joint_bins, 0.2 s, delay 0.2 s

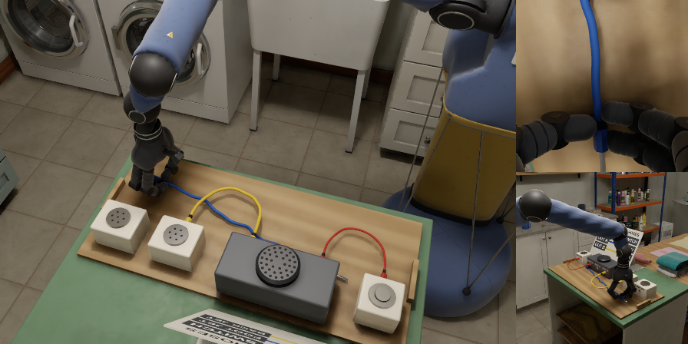R joints -32 117 7 88 -63 23 116, 637 -804 884, -1 1 -100, 97 -24 -1, 6, tips 0 -17 158, 15 7 160, -15 15 160. Torso joints 602. Base. Camera 1268 -310 1858, -60 -23 -77, -36 93 1

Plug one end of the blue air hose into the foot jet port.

121 134 123 113 135 141 91 0 128 130 127 128 127 127 128 125 127 128 128 128 128
